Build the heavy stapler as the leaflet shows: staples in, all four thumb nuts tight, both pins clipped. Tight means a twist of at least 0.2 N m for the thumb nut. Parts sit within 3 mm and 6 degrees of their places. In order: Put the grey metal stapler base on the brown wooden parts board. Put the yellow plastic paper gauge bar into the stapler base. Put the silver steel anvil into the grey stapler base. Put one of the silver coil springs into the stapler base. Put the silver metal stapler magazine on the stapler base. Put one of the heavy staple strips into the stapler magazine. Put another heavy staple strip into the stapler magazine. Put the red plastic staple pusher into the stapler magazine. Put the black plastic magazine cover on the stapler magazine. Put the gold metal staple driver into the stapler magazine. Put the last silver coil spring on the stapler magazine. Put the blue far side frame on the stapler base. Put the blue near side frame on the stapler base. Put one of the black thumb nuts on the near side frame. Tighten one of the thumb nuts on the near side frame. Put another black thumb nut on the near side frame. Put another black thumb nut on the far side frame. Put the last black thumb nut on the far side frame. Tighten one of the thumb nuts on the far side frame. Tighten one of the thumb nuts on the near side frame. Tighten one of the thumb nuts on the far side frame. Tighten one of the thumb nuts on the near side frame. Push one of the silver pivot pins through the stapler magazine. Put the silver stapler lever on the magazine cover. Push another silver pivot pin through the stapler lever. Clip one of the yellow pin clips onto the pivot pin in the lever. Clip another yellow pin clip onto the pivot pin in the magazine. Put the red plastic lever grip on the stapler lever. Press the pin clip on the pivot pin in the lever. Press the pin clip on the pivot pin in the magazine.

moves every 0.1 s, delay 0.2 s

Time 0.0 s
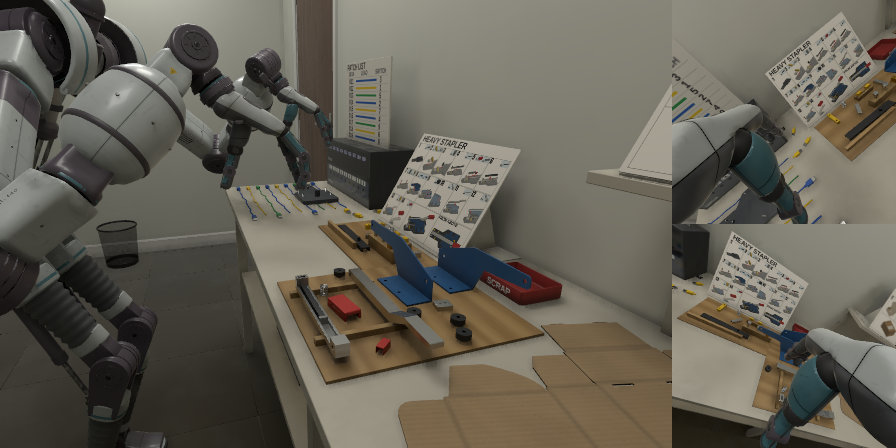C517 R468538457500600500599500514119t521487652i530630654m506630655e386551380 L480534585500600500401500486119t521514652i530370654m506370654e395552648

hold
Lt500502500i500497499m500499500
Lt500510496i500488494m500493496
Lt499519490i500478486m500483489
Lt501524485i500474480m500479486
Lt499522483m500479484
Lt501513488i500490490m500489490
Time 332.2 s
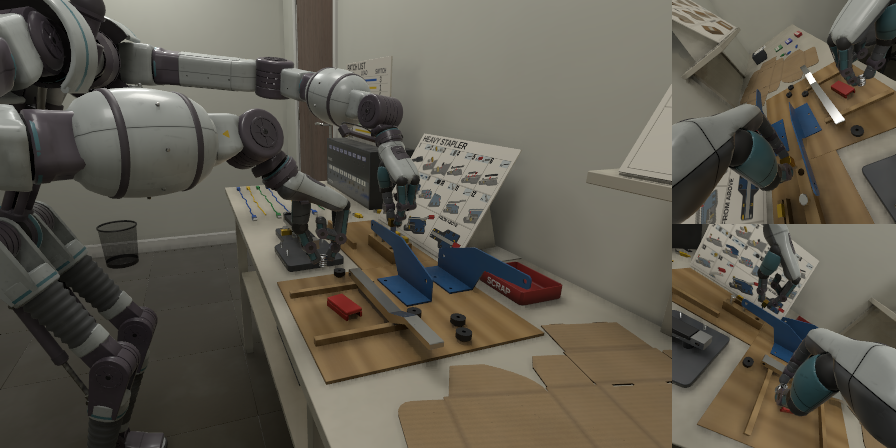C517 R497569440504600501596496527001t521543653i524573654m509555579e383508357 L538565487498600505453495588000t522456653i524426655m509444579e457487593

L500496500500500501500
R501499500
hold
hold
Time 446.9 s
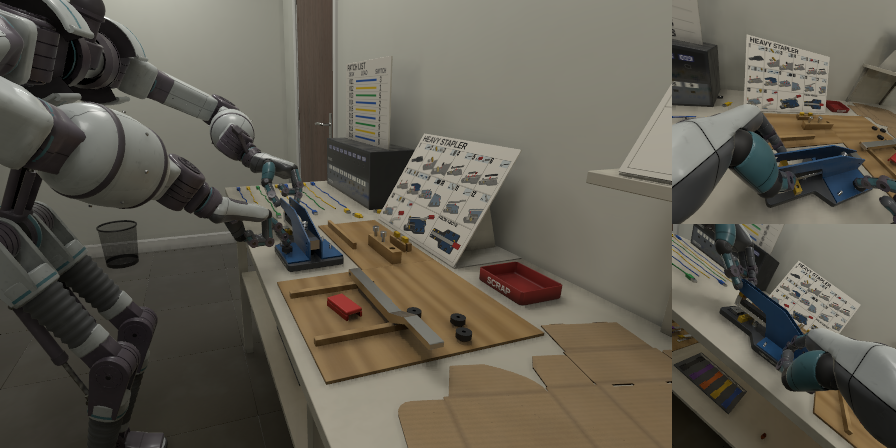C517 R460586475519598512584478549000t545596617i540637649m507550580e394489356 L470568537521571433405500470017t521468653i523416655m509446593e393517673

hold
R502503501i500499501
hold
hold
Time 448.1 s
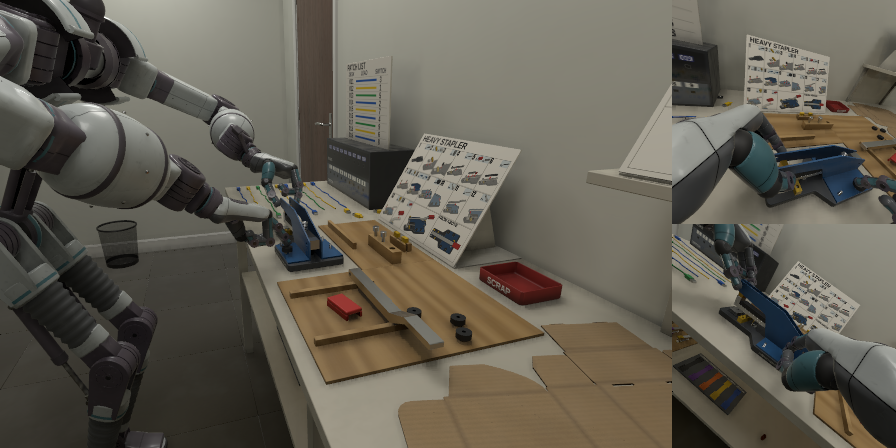C517 R460586475519597512584477549000t545596617i540637650m507550580e394489356 L469568537521571433405500470017t521468653i523416655m509446593e393517673

Ri500498501
R502503501
R503503501
hold
Ri500499501
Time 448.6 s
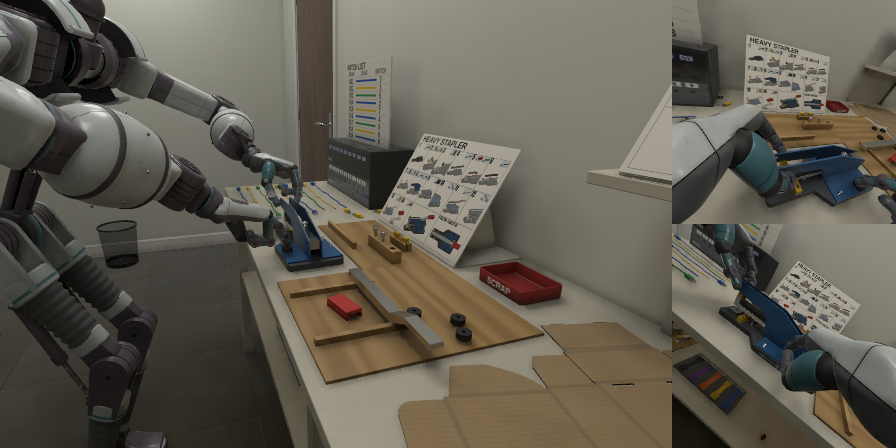C517 R461586475519597512584478549000t545596617i540636649m507550580e394489356 L469568537521571433405500470017t521468653i523416655m509446593e393517673

hold
hold
hold
hold
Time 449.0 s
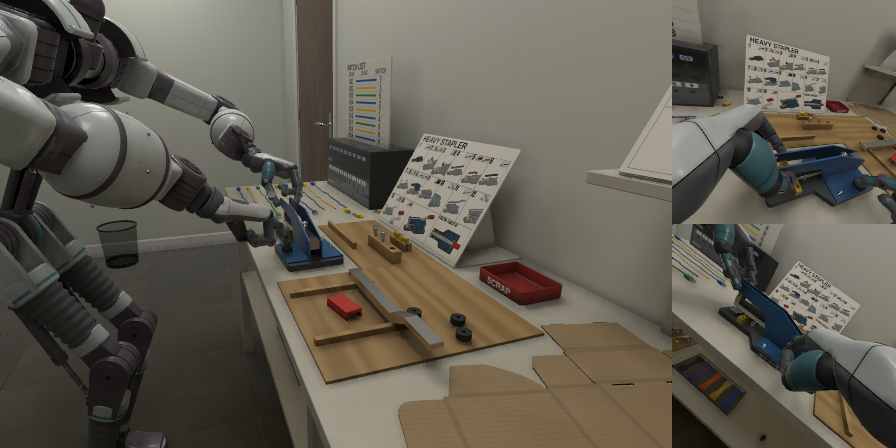C517 R461586475519597512584477549000t545596617i540636650m507550580e394489356 L469568537521571433405500470017t521468653i523416655m509446593e393517673

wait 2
Ri499500500
Ri499500500
R502504500i500501500
hold
R503503500
Ri500499500
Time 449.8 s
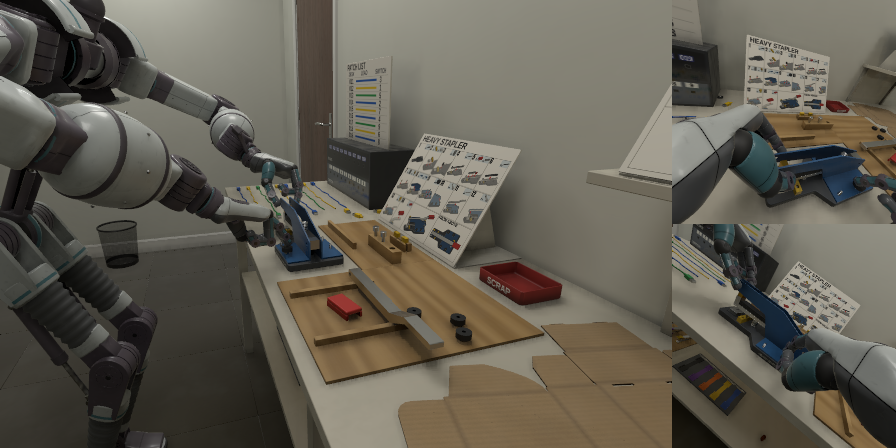C517 R461586475519597512584477549000t545596617i540636650m507550580e394489356 L469568537521571433405500470017t521468653i523416655m509446593e393517673

hold
hold
hold
hold
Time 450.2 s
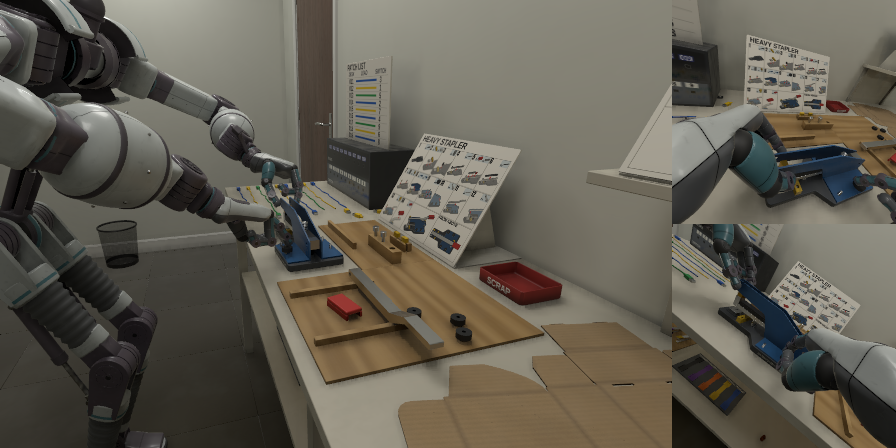C517 R461586475519597512584478550000t545596617i540636650m507550580e395489356 L470568537521571433405500470017t521468653i523416655m509446593e393517673

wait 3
R502503500
R503503500
hold
hold
Ri500501500
hold
hold
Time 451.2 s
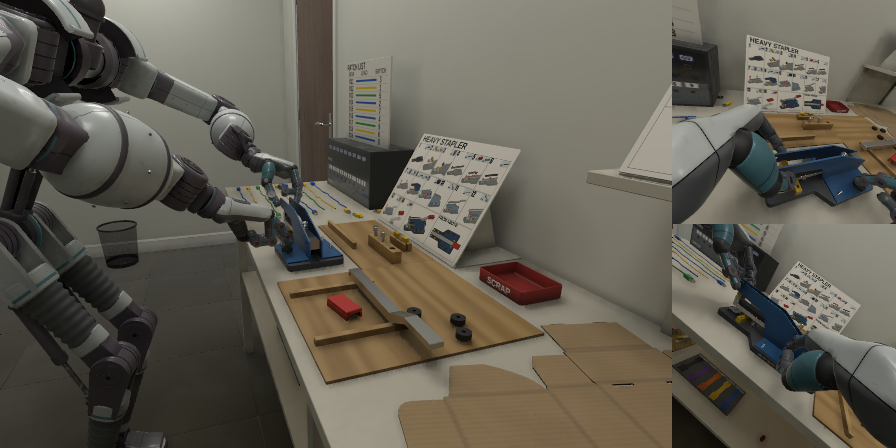C517 R462586475519597512584478550000t545596617i540636650m507550580e395489356 L469568537521571433405500470017t521468653i523416655m509446593e393517673

Ri499501500
hold
hold
hold
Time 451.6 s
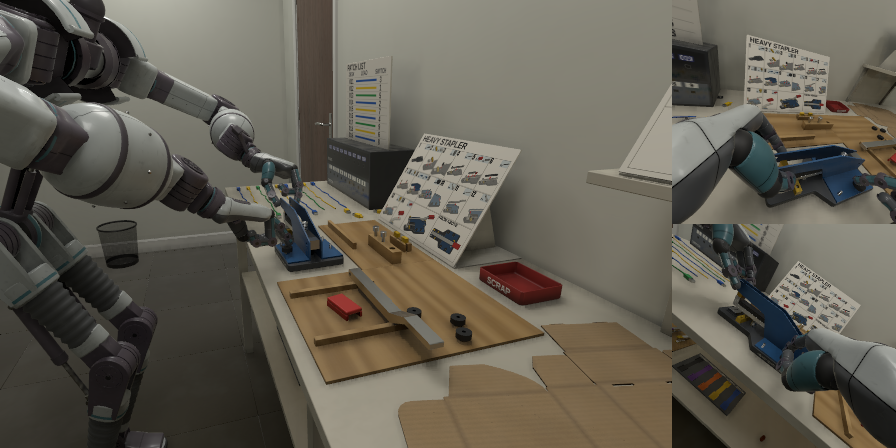C517 R462586475519597512584478550000t545596617i540636650m507550580e395489356 L469568537521571433405500470017t521468653i523416655m509446593e393517673

hold
hold
R504504499
R505504498
R506504496
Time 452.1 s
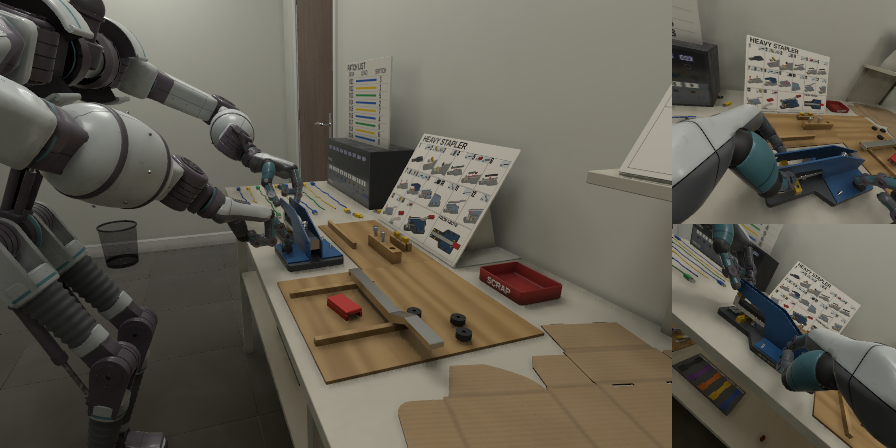C517 R462586475519597512584478550000t545596617i540636650m507550580e395489356 L469568537521571433405500470017t521468653i523416655m509446593e393517673

R505504495
R504504495
R503503495
R502503494i498498501
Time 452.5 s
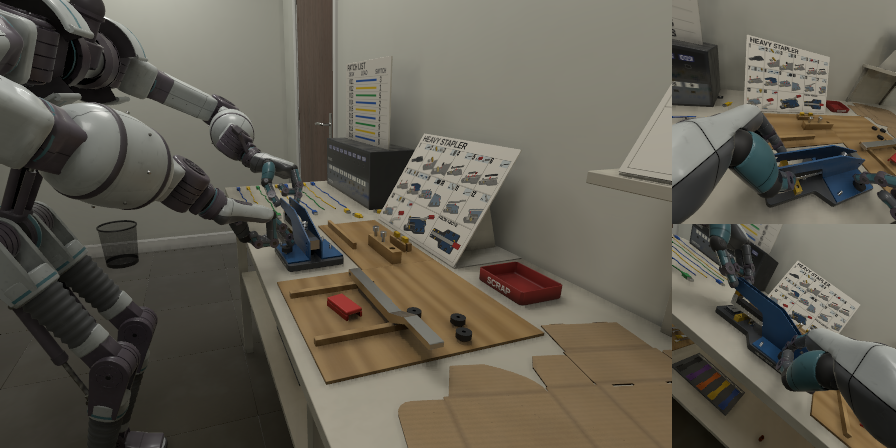C517 R463586474519597512584477550000t545596617i541638649m507550580e394489356 L469568537521571433405500470017t521468653i523416655m509446593e393517673

R501502494i497497501
R499502494
R498502494
R496502495i497494502
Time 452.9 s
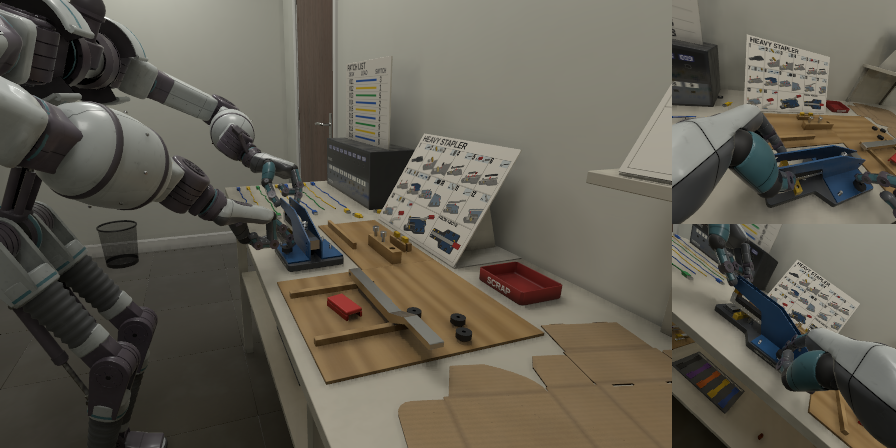C517 R463586472519598512584478550000t545596617i542639648m507550580e393488355 L470568537521571433405500470017t521468653i523416655m509446593e393517673

R495502497i497493503
R494502498i497492503
R494502500i498492504
R495502501i499490504
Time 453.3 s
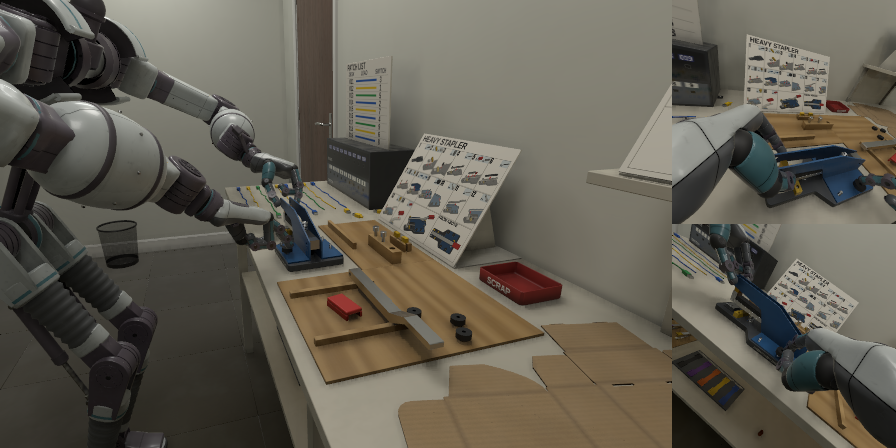C517 R461586471519598512584478550000t545596617i539640648m507550580e391488355 L470568537521571433405500470017t521468653i523416655m509446593e393517673

R495502502
R495502503i501489504
R495502504
R497502505i502490503
